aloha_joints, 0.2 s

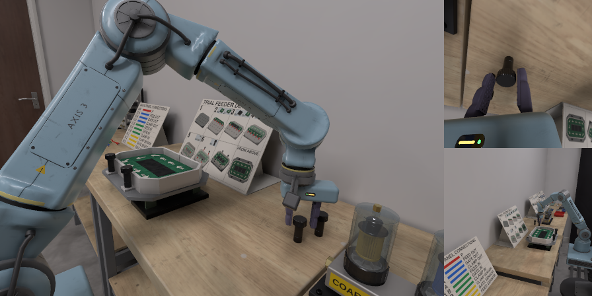R joints -9 29 -40 102 4 67 -97, 521 -157 50, -1 0 -100, -64 77 1, 38. Torso joints 380. Base. Camera 124 -380 315, 64 73 -26, 75 -66 2
[-0.165, 0.515, -0.690, 1.776, 0.064, 1.169, -1.687, 0.53, 0.380, 0.000, 0.000, 0.000]

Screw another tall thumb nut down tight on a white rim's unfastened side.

[-0.164, 0.518, -0.691, 1.775, 0.068, 1.168, -1.681, 0.00, 0.381, 0.000, 0.000, 0.000]
